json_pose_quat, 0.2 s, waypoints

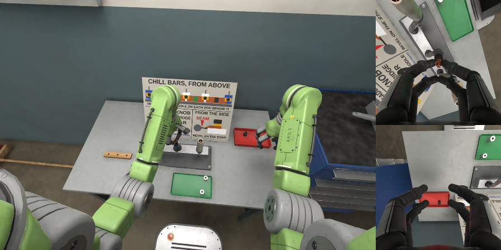R 474 -288 1024, 0 0 -100, -1 100 0, 40, tips 18 -28 147, 18 28 147, -18 28 146, -18 -28 146. L 486 109 982, 0 0 -100, -87 50 0, 9, tips 18 13 145, 18 -12 146, -18 -6 143, -18 6 143. Base. Head 5 55. Camera 106 6 1639, 57 5 -82, 9 -100 0
{"right": {"position": [0.474, -0.288, 1.024], "rotation": [0.002, -0.005, 1.000, 0.000], "gripper": 0.040, "thumb": [0.018, -0.028, 0.147], "index": [0.018, 0.028, 0.147], "middle": [-0.018, 0.028, 0.146], "ring": [-0.018, -0.028, 0.146]}, "left": {"position": [0.486, 0.109, 0.982], "rotation": [0.002, 0.499, -0.867, 0.001], "gripper": 0.009, "thumb": [0.018, 0.013, 0.145], "index": [0.018, -0.012, 0.146], "middle": [-0.018, -0.006, 0.143], "ring": [-0.018, 0.006, 0.143]}, "base": [0.000, 0.000, 0.000], "head": [0.086, 0.959]}

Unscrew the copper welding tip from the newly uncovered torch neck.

{"right": {"position": [0.473, -0.288, 1.024]}, "left": {"position": [0.483, 0.110, 0.981], "rotation": [0.002, 0.569, -0.822, 0.001], "gripper": 0.000, "thumb": [0.018, 0.002, 0.141], "index": [0.016, 0.001, 0.140], "middle": [-0.018, -0.001, 0.140], "ring": [-0.018, 0.001, 0.141]}, "head": [0.087, 0.959]}
